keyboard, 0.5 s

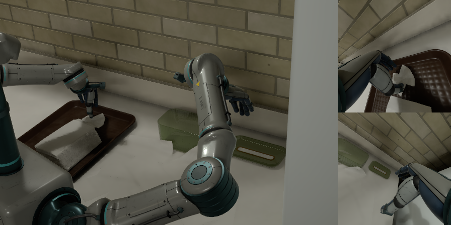R 100 814 1248, 0 100 0, 65 0 76, 93, tips 15 -10 122, 21 103 119, 4 105 123, -13 105 119, -28 101 98. L -331 1018 1671, 1 100 0, -7 0 -100, 51, tips 15 -15 122, 21 -81 123, 4 -80 123, -12 -81 119, -27 -83 106. Camera 1079, -3 53 85, 100 6 0

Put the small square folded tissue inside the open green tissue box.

L> a3 f30 w1 q4
